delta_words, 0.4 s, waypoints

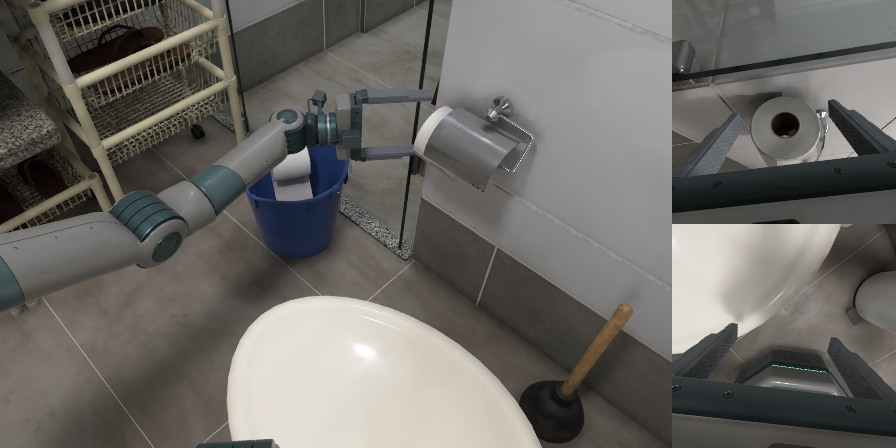R -77 688 113, 0 100 0, -1 0 -100, 128. L 161 674 847, 100 0 7, 0 -100 0, 122. Camera 1177, -1 75 66, 100 1 0

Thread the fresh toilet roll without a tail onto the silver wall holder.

R right 0 tipaway 0 L left 4 down 1 away 4 close 40
